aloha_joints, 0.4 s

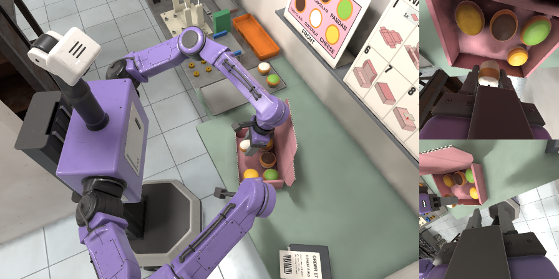R joints 122 59 72 105 -31 -93 70, 493 -195 181, 7 37 -92, 3 -93 -37, 40. L joints 114 8 64 70 -11 -109 87, 498 12 106, -29 0 -96, 0 -100 0, 46. Torso joints 680. Base. Camera 424 -507 1018, -6 52 -85, 100 -2 -8
[1.998, 0.146, 1.112, 1.226, -0.184, -1.899, 1.514, 0.48, 2.136, 1.037, 1.260, 1.826, -0.536, -1.627, 1.220, 0.42, 0.680, 0.000, 0.000, 0.000]

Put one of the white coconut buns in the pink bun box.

[1.906, 0.142, 1.075, 1.226, -0.298, -1.778, 1.440, 0.47, 2.135, 1.039, 1.259, 1.827, -0.537, -1.627, 1.219, 0.42, 0.680, 0.000, 0.000, 0.000]
